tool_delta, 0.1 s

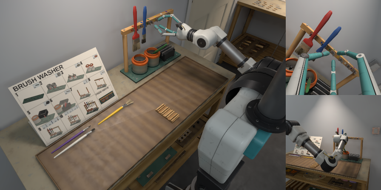R 97 556 1082, -71 10 69, 67 -21 72, 30, tips 0 -22 200, 19 11 199, -18 10 200. Base. Camera 851, 1 72 70, 100 -2 0

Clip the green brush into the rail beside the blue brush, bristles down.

R487494476504482486499t500500500i499500501m500500500 B500500500
